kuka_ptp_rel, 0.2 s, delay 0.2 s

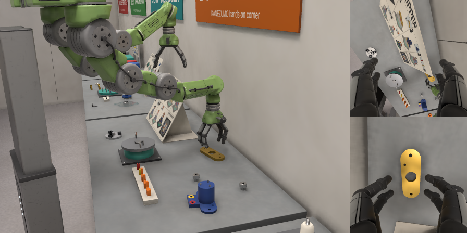R joints -16 36 23 27 147 104 -16, 625 -45 59, -1 0 -100, -100 1 1, 70, tips 18 -43 146, 18 43 147, -18 43 147, -18 -43 147. L joints 11 35 71 12 107 163 -120, 611 297 362, 0 0 -100, 81 -59 0, 126, tips 18 74 147, 18 -74 147, -18 -74 147, -18 74 147. Torso joints 835. Base. Camera -228 -1253 645, 46 84 -30, 87 -49 -3

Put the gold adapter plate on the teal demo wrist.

R: PTP_REL {A1 0.03, A2 0.36, A3 -0.34, A4 -0.25, A5 0.12, A6 -0.28, A7 0.10}
R: GRIP(70.4)
L: PTP_REL {A1 0.04, A2 0.20, A3 -0.38, A4 0.12, A5 0.09, A6 -0.08, A7 0.05}
